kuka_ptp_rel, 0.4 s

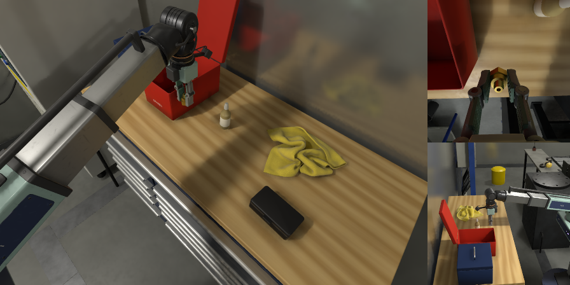R joints -10 104 128 162 0 -105 10, 764 131 132, 0 0 -100, 0 -100 0, 25. Torso joints 678. Base. Camera 393 -322 624, 48 42 -77, 69 -73 3

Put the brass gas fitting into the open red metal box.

PTP_REL {A1 -3.56, A2 1.18, A3 40.8, A4 40.2, A5 -0.14, A6 -1.26, A7 4.07}
GRIP(0.2)
